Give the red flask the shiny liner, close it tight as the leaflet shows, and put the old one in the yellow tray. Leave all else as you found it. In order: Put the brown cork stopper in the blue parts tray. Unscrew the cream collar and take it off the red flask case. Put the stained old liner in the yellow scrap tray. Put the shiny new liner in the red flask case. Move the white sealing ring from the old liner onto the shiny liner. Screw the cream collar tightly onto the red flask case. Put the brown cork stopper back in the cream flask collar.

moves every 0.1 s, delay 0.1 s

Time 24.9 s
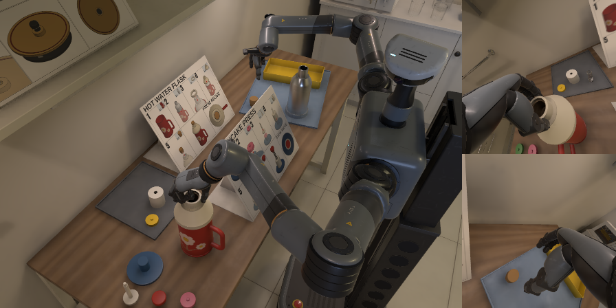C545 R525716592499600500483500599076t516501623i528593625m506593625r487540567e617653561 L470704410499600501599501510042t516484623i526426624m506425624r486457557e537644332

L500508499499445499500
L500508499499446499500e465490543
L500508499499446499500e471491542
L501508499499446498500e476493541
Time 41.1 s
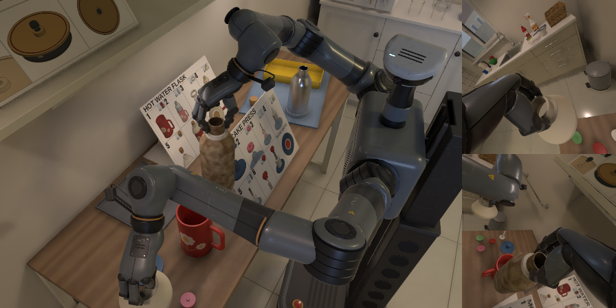C545 R494644423500600498401499484031t516522623i526570625m506569624r486543556e554628505 L452681336500600500516500599042t518483623i526423625m506425624r486457556e543639331

R535488541500511499500
R533493545500511499500
R532497548500511499500
R530499548501511499500
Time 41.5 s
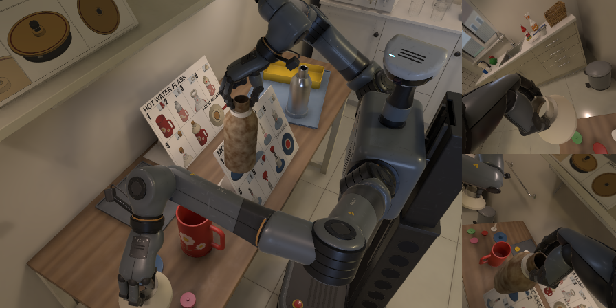C545 R509640441499600498400499500031t516522623i526570625m506569624r486543556e562626521 L452681336500600500516500599042t518483623i526423625m506425624r486457556e543639331

R529499548501511499500e529499536
R529498548500511499500e536496534
R529498549500512499500e537500533
R529498550501512499500e533508531
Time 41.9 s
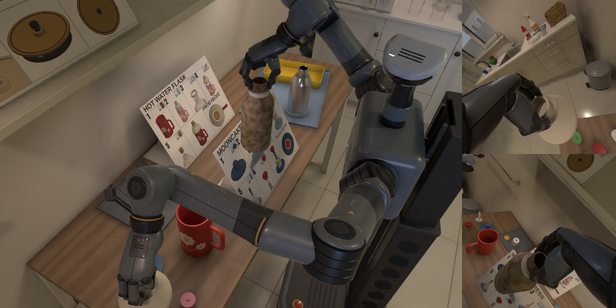C545 R521640462499600498401499516031t516522623i526570625m506569624r486543556e577626537 L452681336500600500516500599042t518483623i526423625m506425624r486457556e543639331

R528498550501511498500
R526498548500511498500 Lt503462488m500516495
R527498548500511499500
R529499547501511499500
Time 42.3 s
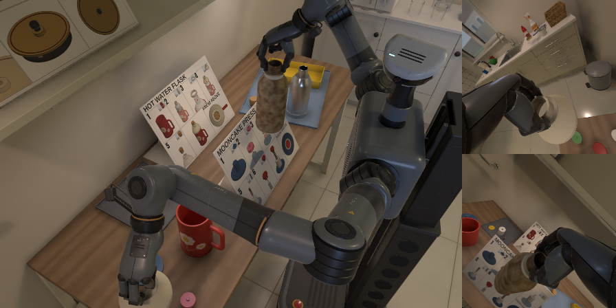C545 R532640483499600498406500533031t516522623i526570625m506569624r486543556e592631549 L452681336500600500516500599042t517483623i526423625m506425624r486457556e543639331

R529498548501512499500
R529497548500512499500
R527498548500511500500
R526499549501511500500
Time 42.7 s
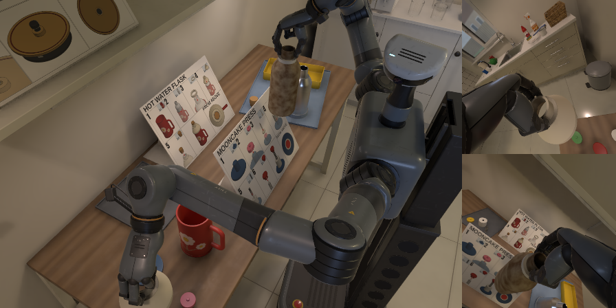C545 R544640503499600498413500548031t516522623i526570625m506569624r486543556e613637555 L452681336500600500516500599042t516483623i526424625m506424624r486457556e543639331

R527499548501511499500
R527498547500511499500
R527498546500511500500
R528498547500511500500
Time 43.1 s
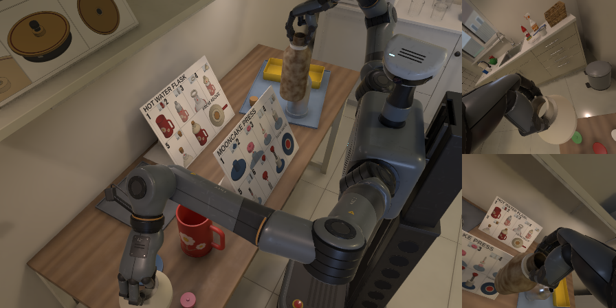C545 R555640524499600499422500562031t516522623i526570625m506569624r486543556e636642553 L452681336500600500516500599042t516483623i526424625m506424624r486457556e543639331

R529498547501511499500e541510485
R529499547501512500500e535511485
R528499548501512500500e530509484
R527498548500511500500e525508485
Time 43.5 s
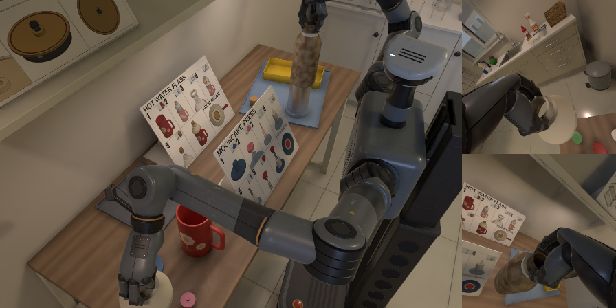C545 R568639545499600499434500575031t516522623i526570625m506569624r486543556e653646546 L452681336500600500516500599042t516483623i526424625m506424624r486457556e543639331

R527498547500511500500e520507487
R528499546501511499500e516506489
R528499545501511499500e513504490
R527499545500511500500e510503492
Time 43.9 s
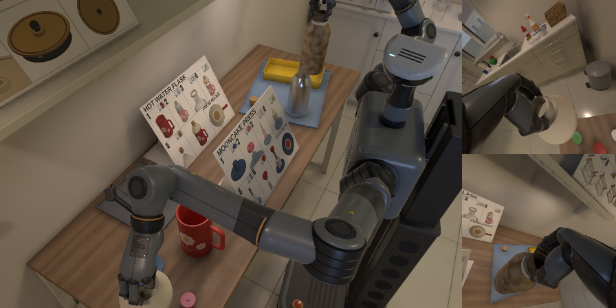C545 R580639566499600499447500585031t516522623i526570625m506569625r486543556e660649541 L452681336500600500516500599042t516483623i526424625m506424624r486457556e543639331

R526500545500512500500e508501493
R525502547501512500500e505500495
R523503548501511500500e501498498 Lt506462488
R519505549501511500500e498498501
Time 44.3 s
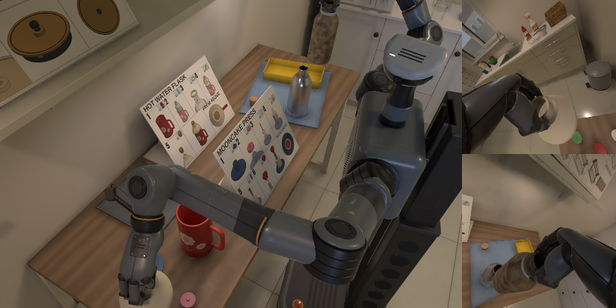C545 R592640589499600499464501593031t516522623i526570625m506569624r486543556e663649539 L452681336500600499516501599042t516483623i526424625m506424624r486457556e543639331

R514509551501511500500e494497505
R507514552501510499500
R499518552501509500500
R493520551501508500500
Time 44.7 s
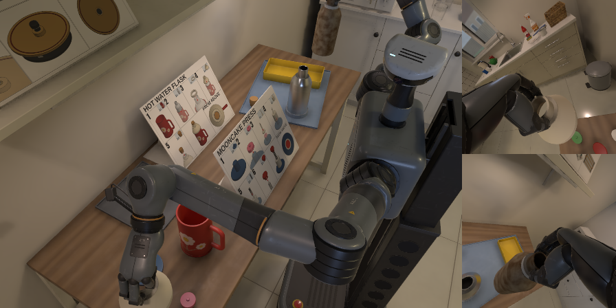C545 R596645608499600499477501597031t516522623i526570625m506569624r486543556e659647542 L452681336500600499516501599042t517483623i526423625m506425624r486457556e543639331

R490522550501508500500
R488524548501508500500
R488526547501507500500
R487528546501507500500
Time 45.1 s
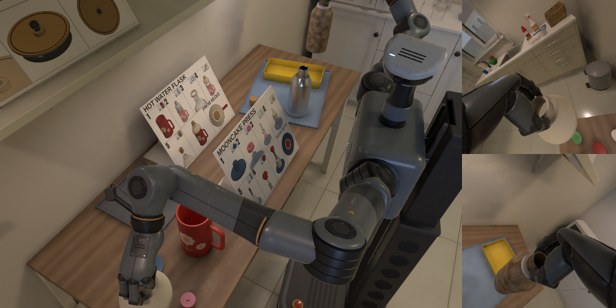C545 R592657632499600499489501599031t516522623i526570625m506569624r486543556e648645549 L452681336500600499516501599042t517483623i526423625m506425624r486457556e543639331

R488532542501506501500
R489537537501505501500
R491542529502504500500
R494547520502503500500
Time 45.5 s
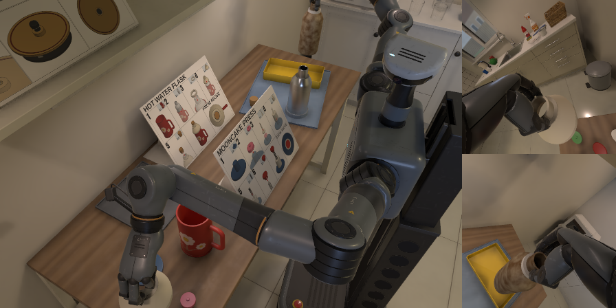C545 R588670647499600499497501600031t516522623i526570625m506569624r486543556e638646554 L452681336500600499516501599042t517483623i526423625m506425624r486457556e543639331

R497545511501502501500
R497537503
R497524499
R498510499
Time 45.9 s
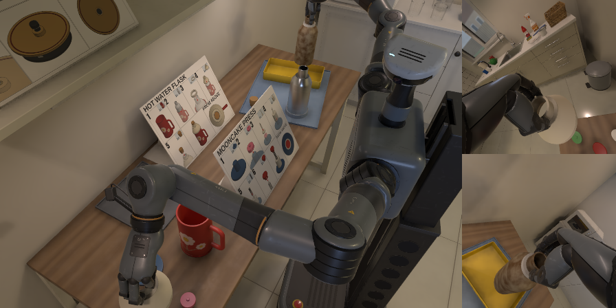C545 R587688652499600500499500600031t516522623i526570625m506569624r486543556e638647554 L452681336500600499516501599042t517483623i526423625m506425624r486457556e543639331

hold
Lt504462488
hold
hold
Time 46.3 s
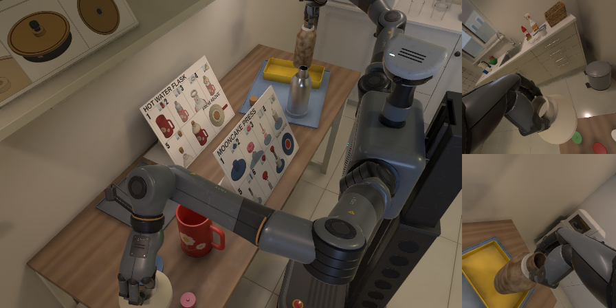C545 R587689652499600500499500600031t516522623i526570625m506569624r486543556e638647554 L452681336500600499516501599042t517483623i526423625m506425624r486457556e543639331

R500499499
R499499498
hold
hold
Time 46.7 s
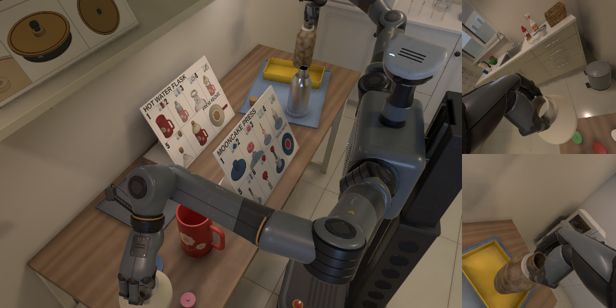C545 R587690651499600500499500600031t516522623i526570625m506569624r486543556e638647554 L452681336500600499516501599042t517483623i526423625m506425624r486457556e543639331

hold
R502510498
R503522496
R503528496
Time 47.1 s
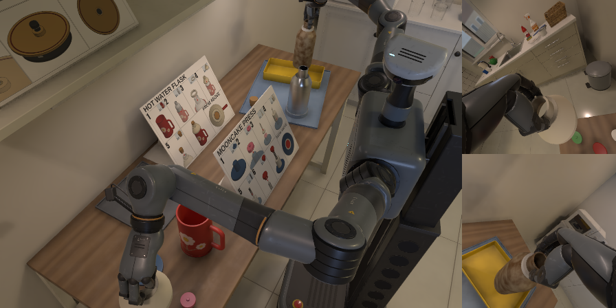C545 R587693651499600500499500600031t516522623i526570625m506569624r486543556e640647554 L452681336500600499516501599042t517483623i526423625m506425624r486457556e543639331

R502527496
R501522498
R500515499
R500508499
